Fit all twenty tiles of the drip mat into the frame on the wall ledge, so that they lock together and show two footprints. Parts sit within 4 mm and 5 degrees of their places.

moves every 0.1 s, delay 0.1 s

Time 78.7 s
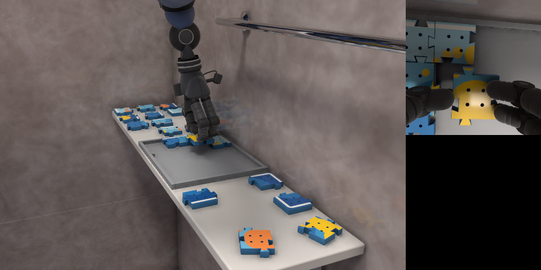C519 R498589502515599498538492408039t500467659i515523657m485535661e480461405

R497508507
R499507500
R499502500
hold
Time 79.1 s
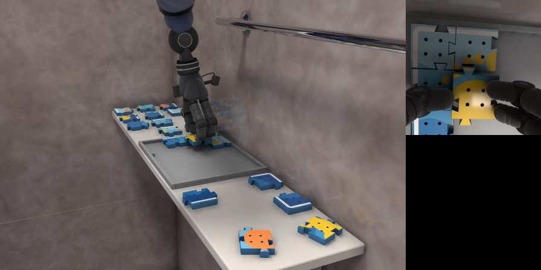C519 R497592507515599498538493408039t500467659i515523657m485535661e480463410

Rt500510497i500499500m500485495
hold
R500499500500499499500
R500500500500498498500
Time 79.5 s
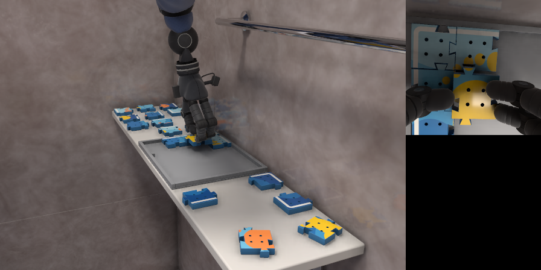C519 R497592507515599498538493408039t500467660i515523657m485535661e480463410

R499500500
R499500501
R499502501
R499503501
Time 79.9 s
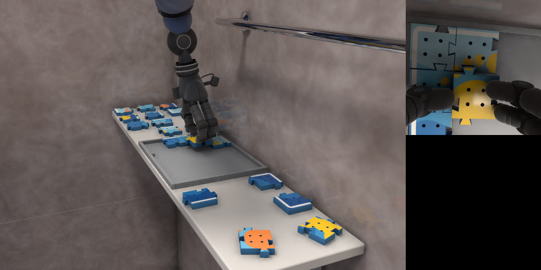C519 R498592507517599499539492408039t500467660i515522657m485535661e480463410

R499503500
R500502500
hold
hold
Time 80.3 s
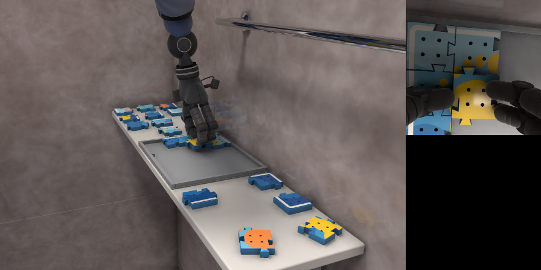C519 R498594507517599499539492408039t500467660i515522657m485535661e481465410

hold
Rt500505498m500492497
R499497501t500499500m500499500
R499496501t500498500i500502500m500502503
R498495501t500497500i500503500m500503505
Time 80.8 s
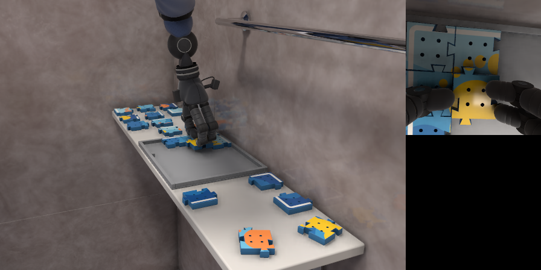C519 R498594507517599499539492408039t500467660i515522657m485535661e481464410

R498494500t500495501i500509501m500506509
R498492500499500500500t500495503i500512505m500503505
R499489500i500510505m500499499
R499487503500501500500i500507504m500496494
